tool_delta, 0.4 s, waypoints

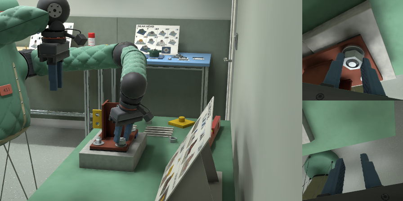R -263 266 1221, 0 100 0, -15 0 -99, 28. L -95 502 1453, -20 95 23, -75 0 -66, 30. Camera 602, 0 24 97, 100 -2 0

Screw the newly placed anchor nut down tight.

R500500500 L500501500511500536496
